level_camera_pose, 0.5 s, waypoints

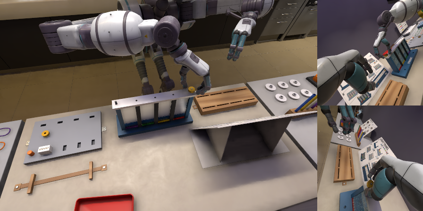R 152 471 487, 2 100 -2, 92 -2 -38, 39, tips 22 28 153, 30 88 155, 6 88 154. L 349 425 652, -17 89 -42, 34 45 83, 31, tips 21 -32 153, 30 -83 155, 6 -84 155. Camera 669, 2 78 63, 100 -2 0
R538618372502600498592498462039t500500500i500500500m500500500 L587606413483589458534545583031t500500500i500500500m500500500

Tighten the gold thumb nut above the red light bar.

R537618372503600501591497542040
